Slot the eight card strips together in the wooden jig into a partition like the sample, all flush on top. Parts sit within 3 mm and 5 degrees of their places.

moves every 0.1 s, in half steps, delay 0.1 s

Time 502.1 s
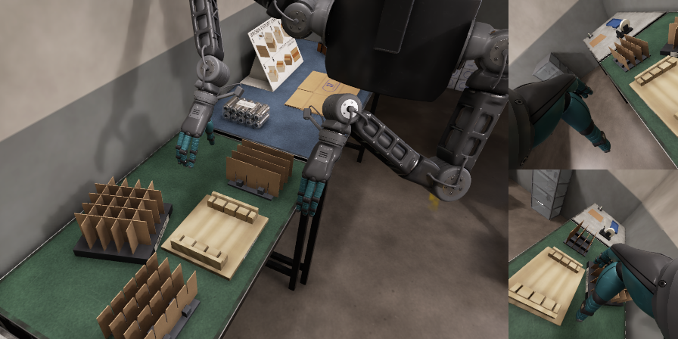C540 R471659456500600500455500411096t515488623i521606624m504606625r487607622e472548542 L543659416500600500545500589096t515512623i521394624m504394625r487393622e633657431

hold
B500500498
B500500491
B500500482
B500500473
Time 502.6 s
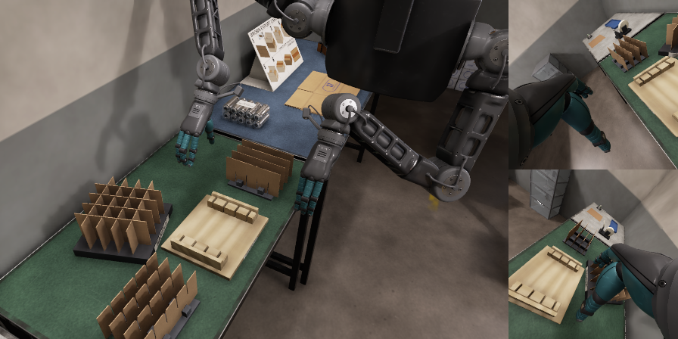C540 R470659459500600500453500412096t515488623i521606624m504606625r487607622e473547546 L541659418500600500547500588096t515512623i521394624m504394625r487393622e631657430

B500500465
B500500457
B500500449
B500500442
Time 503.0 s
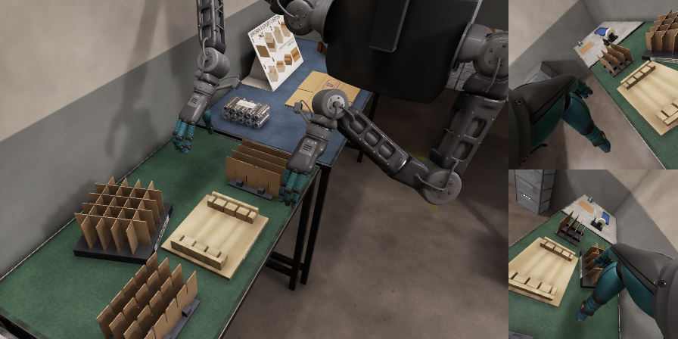C540 R466659476500600500442500419096t515488623i521606624m504606625r487607622e481548561 L531659426500600500558500581096t515512623i521394624m504394625r487393622e623657427

B500500436
B500500431
B500500427
B500500423
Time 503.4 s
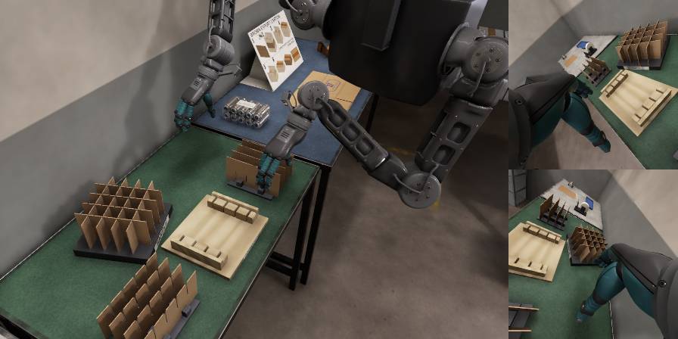C540 R465659503500600500426500432096t515488623i521606624m504606625r487607622e497548584 L519659441500600500574500568096t515512623i521394624m504394625r487393622e608657424

B500500420
B500500418
B500500418
B500500418
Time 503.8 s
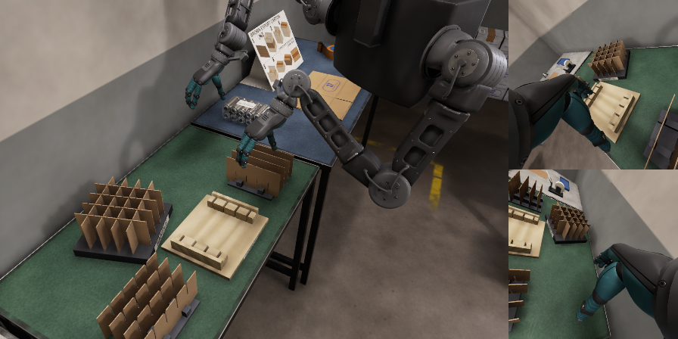C540 R471659536500600500412500452096t515488623i521606624m504606625r487607622e522548607 L508659463500600500588500548096t515512623i521394624m504394625r487393622e591657424

B500500419
B500500421
B500500425
B500500429
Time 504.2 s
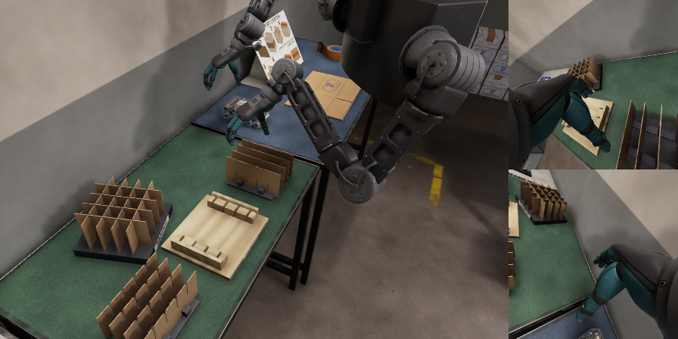C540 R484659565500600500403500474096t515488623i521606624m504606625r487607622e550548622 L503659485500600500597500526096t515512623i521394624m504394625r487393622e574657428

B500500433
B500500439
B500500446
B500500453
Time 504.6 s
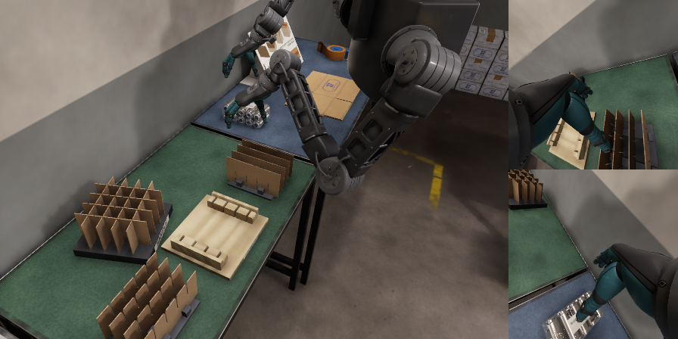C540 R500659586500600500400500493096t515488623i521606624m504606625r487607622e575548629 L503659504500600500600500507096t515512623i521394624m504394625r487393622e562657434

B500500461
B500500469
B500500477
B500500486
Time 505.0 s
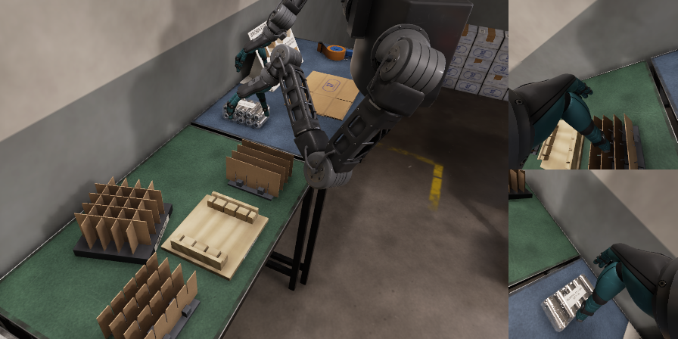C540 R510659596500600500400500503096t515488623i521606624m504606625r487607622e588548631 L504659514500600500600500497096t515512623i521394624m504394625r487393622e556657438

hold
hold
B500500500
hold
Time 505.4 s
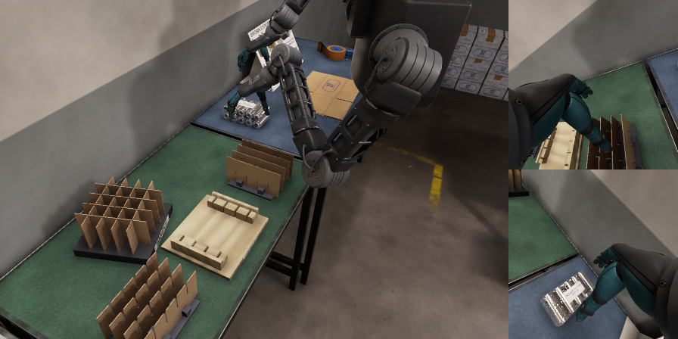C540 R510659596500600500400500504096t515488623i521606624m504606625r487607622e589548631 L504659514500600500600500496096t515512623i521394624m504394625r487393622e556657439

Li501500500r500511501
Li502500500m501500500r500542494
Li502500500m502500500r502563467
Lr503550448
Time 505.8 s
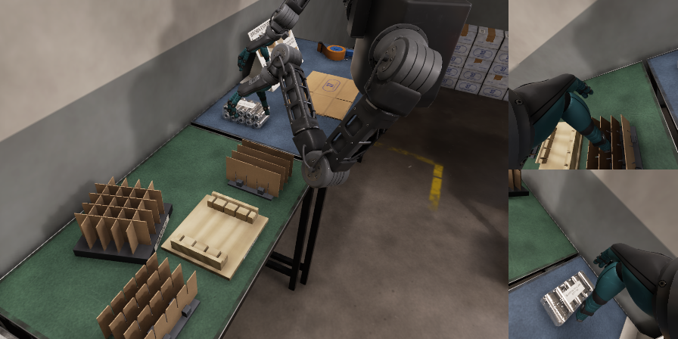C540 R510659596500600500400500504096t515488623i521606624m504606625r487607622e589548631 L504659514500600500600500496096t515512623i523395624m505394625r488439613e556657439

Lr502522457
Lr501502478
Lr500500492
Lt500499500i500501500m500501500r500500496
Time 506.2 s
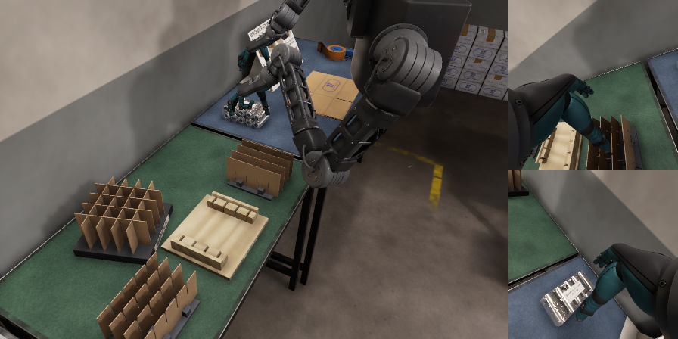C540 R510659596500600500400500504096t515488623i521606624m504606625r487607622e589548631 L504659514500600500600500496096t515512623i523394624m506394625r490460568e556657439

L495500490t500488501i500515501m500512500r500500498
L486502472500502500500
L475508448500506500500t500486501i501513500m500512500
L462512422500508500500t500488500i501511500m500512500
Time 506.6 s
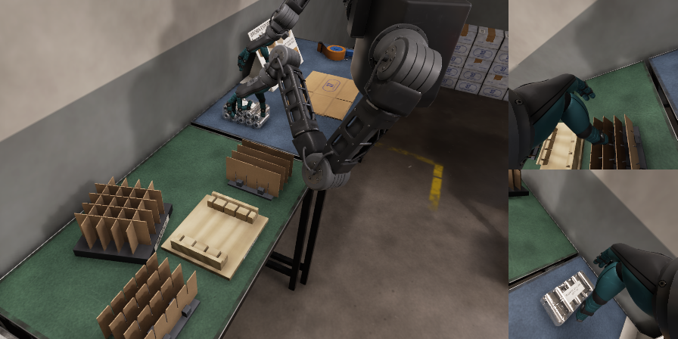C540 R510659596500600500400500504096t515488623i521606624m504606625r487607622e589548631 L502660508500600500600500494077t515500624i523410625m506406625r490460566e556657433

L457512408500508500500t500487500i500512500m500512500
L453512405500508500500t500488500i500512500m500512500
L453512407500508500500t500489500i500512500m500512500e509488416
L452510404500508500500t500490500i500512500m500512500e509482416
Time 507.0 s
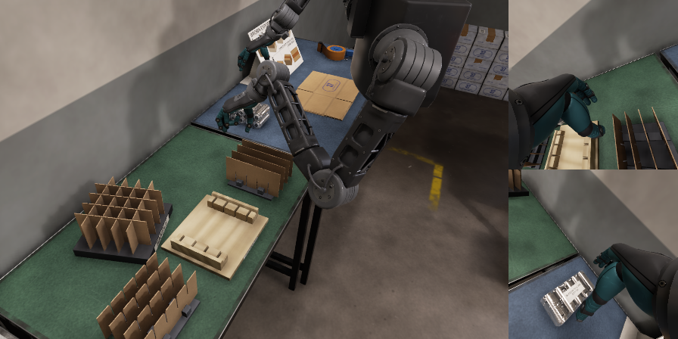C540 R510659596500600500400500504096t515488623i521606624m504606625r487607622e589548631 L492663488500600500599500488046t515484624i524425625m506422625r490460566e558656415

L452510402500508500500t500491500i500512500m500512500
L452510404500508500500t500490500i500505500m500512500
L453512405499508502500t500490500i500506500m500505500
L453510405499508502500t500496500m500506500
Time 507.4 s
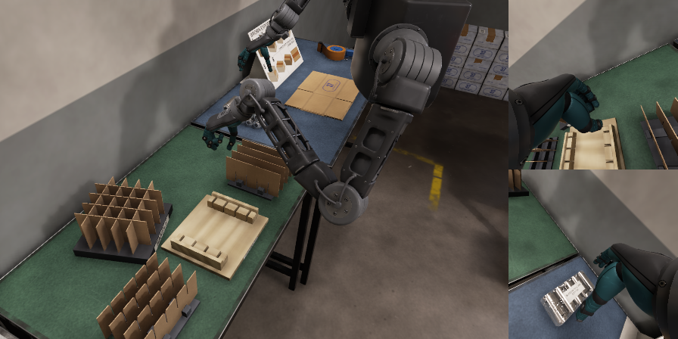C540 R510659596500600500400500504096t515488623i521606624m504606625r487607622e589548631 L481665467500600500598500482022t515472625i524436626m506436626r490460566e561652399

L453510405500508500500t500496500
L451510406500508500500t500498499m500502499
L451512406500508500500t500493498i499504499m500503498r500500498
L453512405500508500500t500498499i500501499m500501499r500499500
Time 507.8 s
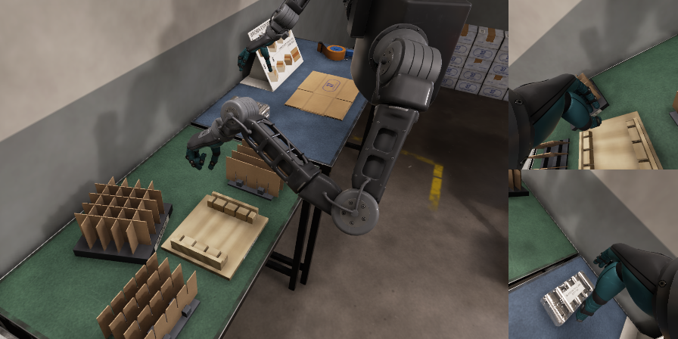C540 R510659596500600500400500504096t515488623i521606624m504606625r487607622e589548631 L470668444500600500597500475011t515466623i523441625m506440624r490460565e564645388

L453510405500508500500t500495499i500503499m500503499r500500499
L452510404500508500500t501493498i500503499m500504499r500500497
L452510404500508500500t501492498i499504499r500500497
L453510405499508502500r500500497
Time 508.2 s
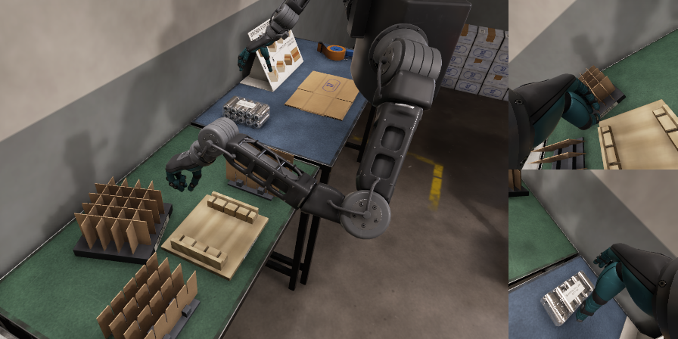C540 R510659596500600500400500504096t515488623i521606624m504606625r487607622e589548631 L461670426501600500595500469002t516460622i523444624m506443623r490460563e563639380

L453510405499508502500t499507503i500495502m501495502r500500503
L453512405500508500500
L453512407500508500500
L453512405500508500500
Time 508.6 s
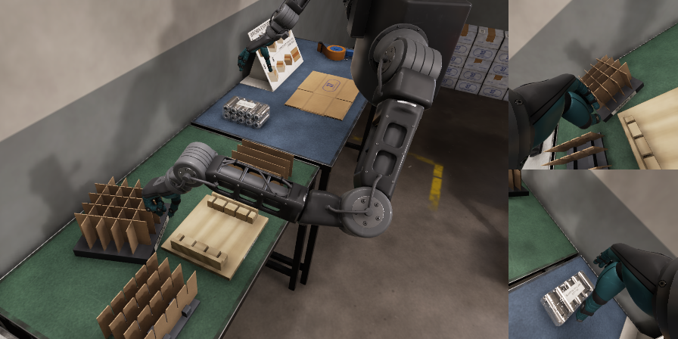C540 R510659596500600500400500504096t515488623i521606624m504606625r487607622e589548631 L450672405500600500593500463012t515466625i523439626m507439625r490460565e560634377

L453514405500508500500t500501500
L452516404499508502500
L452522408497508501500
L456530410498506499500
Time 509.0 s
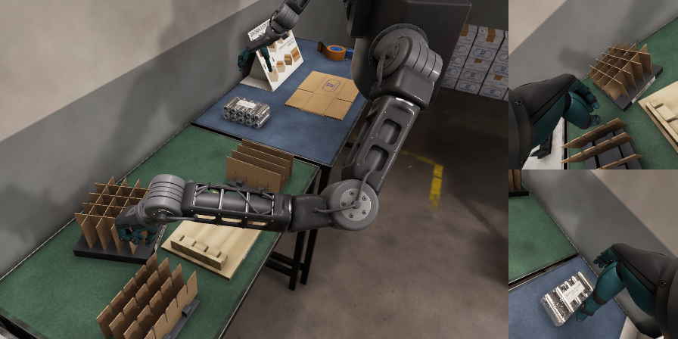C540 R510659596500600500400500504096t515488623i521606624m504606625r487607622e589548631 L440676384500600500591500458014t515467625i523439626m507439625r490460566e550630379

L464538429500506500500
L478544453
L489540475497502501500
L497528491
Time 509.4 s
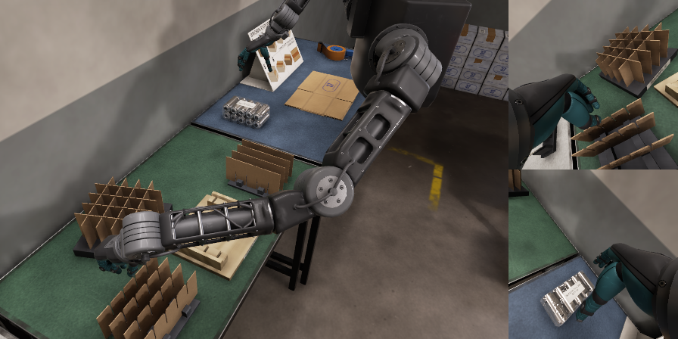C540 R510659596500600500400500504096t515488623i521606624m504606625r487607622e589548631 L435684373500600501589500455014t515467625i523439626m507439625r490460566e540626384

L499512497
hold
L502502501
hold
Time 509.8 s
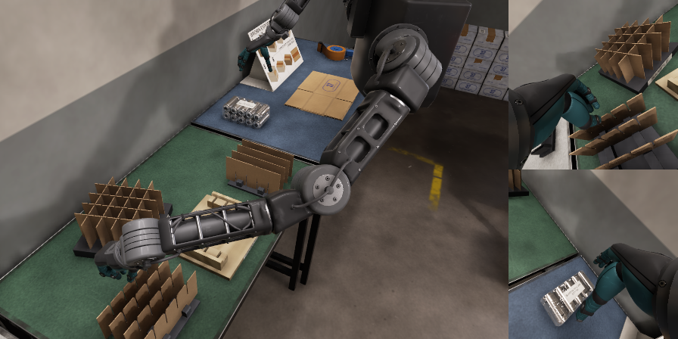C540 R510659596500600500400500504096t515488623i521606624m504606625r487607622e589548631 L435686373500600500589500455014t515467625i523439626m507439625r490460566e540627385

hold
L500506500
L499518502
L499530502
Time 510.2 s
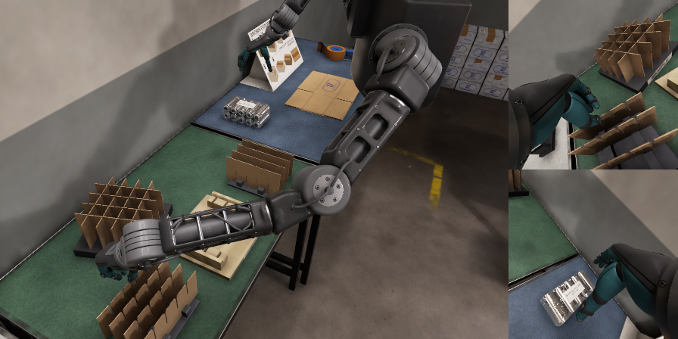C540 R510659596500600500400500504096t515488623i521606624m504606625r487607622e589548631 L435688373500600500589500455014t515467625i523439626m507439625r490460566e539627385

L499538502t500498500i500502500m500501500
L500534500t500494500i500506500m500505500
L502524501i500507500
L500512500t500495500i500507499m500505500
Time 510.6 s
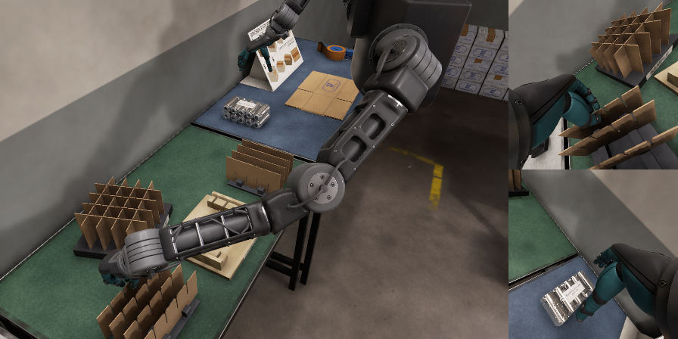C540 R510659596500600500400500504096t515488623i521606624m504606625r487607622e589548631 L435694373500600500589500455005t515463625i523444626m507442625r490460566e537628388

Lt500495500i500506499m500505500
Lt500495500m500505500
Lt500497499i500502499m499501499
Lt500493497i499504498m499501498r500500499
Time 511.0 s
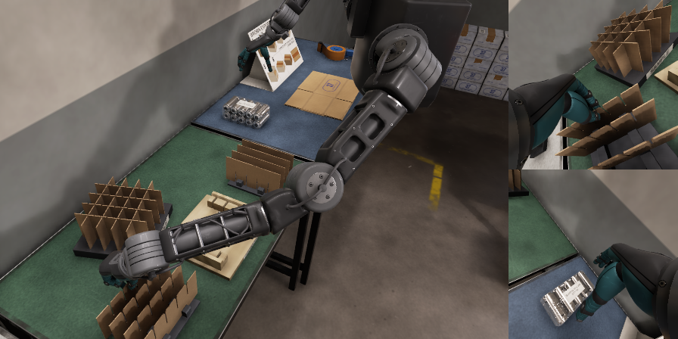C540 R510659596500600500400500504096t515488623i521606624m504606625r487607622e589548631 L435695373500600500589500455000t515461625i524447626m507446626r490460566e537628388

L500492500t501488495i498506497m499503497r500500497
L500476500m500504498
L500450500r500500497
L502424501r500500497
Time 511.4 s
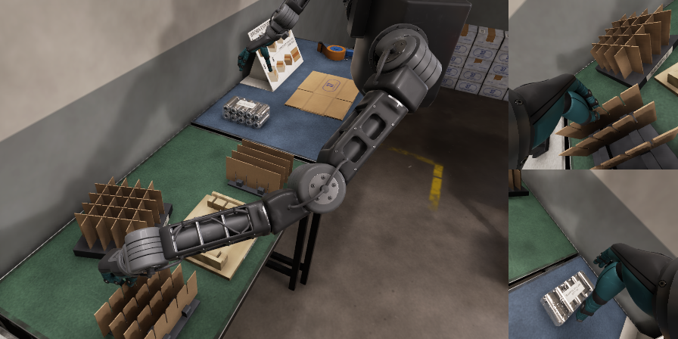C540 R510659596500600500400500504096t515488623i521606624m504606625r487607622e589548631 L435687373500600500589500455000t515459624i523447625m506446625r490459562e539627386

L510412516
L524418544503500499500r500500497
L538444571504500499500
L547476589504500499500r500499497
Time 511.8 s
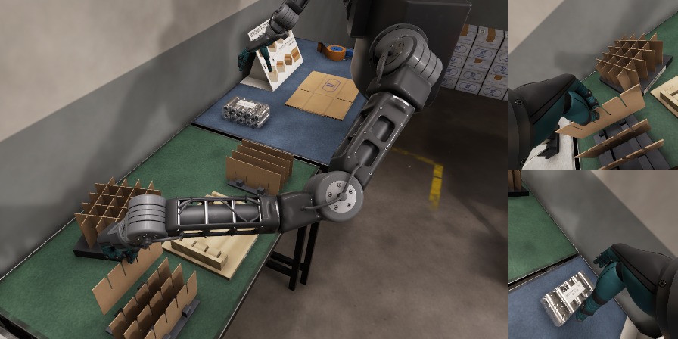C540 R510659596500600500400500504096t515488623i521606624m504606625r487607622e589547631 L439673382500600501589501455000t515459624i523447625m506446625r490459559e548628379

L550496598506500500500
L549502600506500500500
L549500600504500499500r500499499
L549500600504500499500e537514495
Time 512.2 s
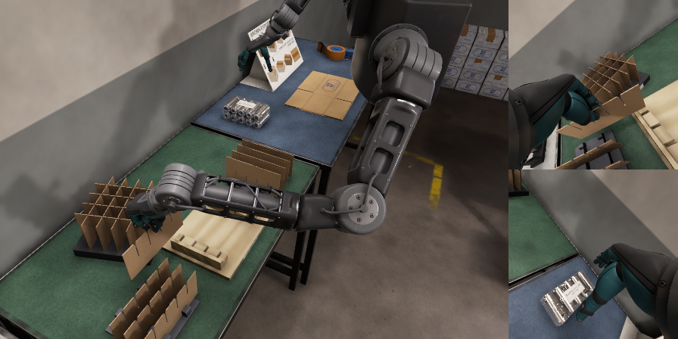C540 R510659596500600500400500504096t515488623i521606624m504606625r487607622e589547631 L451672406499600504589502455000t515459624i523447625m506446625r490458557e559634377

L549500600506500500500
L549502600506500500500
L551502601506500500500
L551504601
